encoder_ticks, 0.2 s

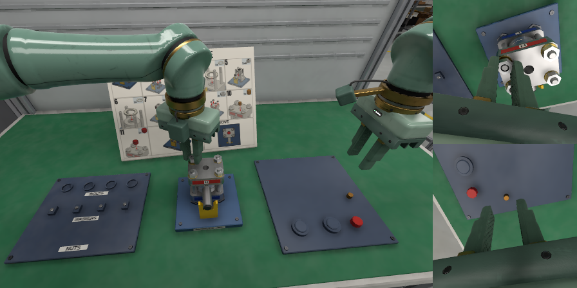R joints 126 59 -105 110 -113 111 -81, 469 -295 142, 0 0 -100, 100 8 0, 30. L joints 117 19 -99 94 -107 103 16, 495 52 119, 0 0 -100, -42 -91 0, 16. Torso joints 257. Base. Camera 184 0 431, 75 0 -67, 0 -100 0
3477,2722,850,3302,766,3316,1121,30,3378,2269,916,3119,827,3214,2228,16,257,0,0,2048

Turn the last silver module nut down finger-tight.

3477,2721,850,3301,766,3316,1121,30,3389,2266,900,3116,845,3199,2009,11,257,0,0,2048
